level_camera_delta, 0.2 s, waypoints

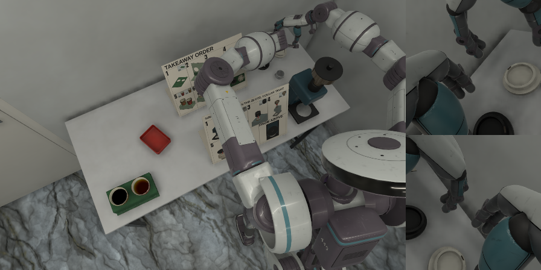R 467 1132 991, 0 100 -1, -83 1 55, 90, tips 21 3 153, 30 113 155, 6 113 154. L 364 1157 913, 0 100 0, 4 0 -100, 90, tips 21 -3 153, 30 -113 155, 6 -113 154. Base. Camera 2030, 1 94 35, 100 -1 0

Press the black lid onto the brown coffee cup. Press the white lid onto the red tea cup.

R499518502501500500501t500500500i500499500m500499500 L500499499500500500501t500500500i500501500m500500500 B500500500
